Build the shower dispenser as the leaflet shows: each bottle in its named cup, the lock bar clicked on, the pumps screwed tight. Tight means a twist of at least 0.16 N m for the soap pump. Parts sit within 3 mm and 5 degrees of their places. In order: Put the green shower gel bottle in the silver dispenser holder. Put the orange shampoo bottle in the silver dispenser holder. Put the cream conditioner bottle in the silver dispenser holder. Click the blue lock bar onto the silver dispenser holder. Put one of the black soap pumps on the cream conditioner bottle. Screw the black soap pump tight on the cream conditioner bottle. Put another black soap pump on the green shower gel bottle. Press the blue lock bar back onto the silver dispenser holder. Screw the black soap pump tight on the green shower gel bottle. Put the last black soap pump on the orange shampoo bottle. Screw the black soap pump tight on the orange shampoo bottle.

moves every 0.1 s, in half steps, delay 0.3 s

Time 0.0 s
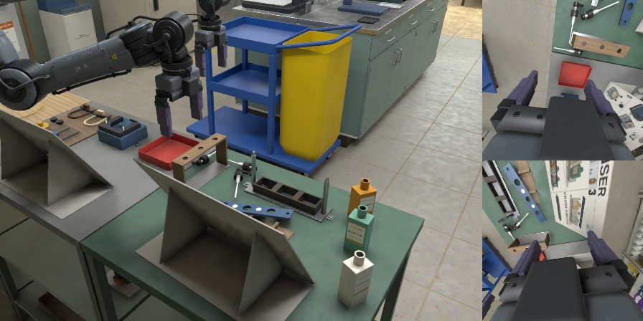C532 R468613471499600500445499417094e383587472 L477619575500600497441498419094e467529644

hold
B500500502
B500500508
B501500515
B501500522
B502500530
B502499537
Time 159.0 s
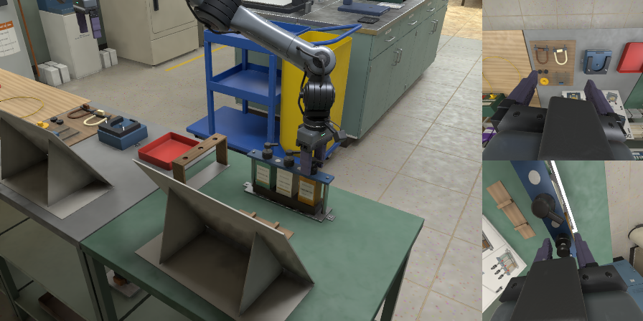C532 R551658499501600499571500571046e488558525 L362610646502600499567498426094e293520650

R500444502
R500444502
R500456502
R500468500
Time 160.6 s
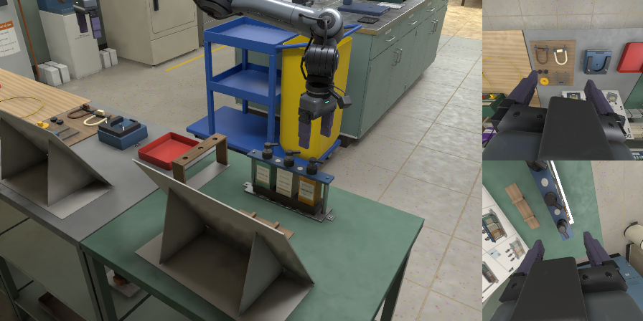C532 R551637499502600499571499571080e489553532 L362610646502600499567498426094e293520650

done
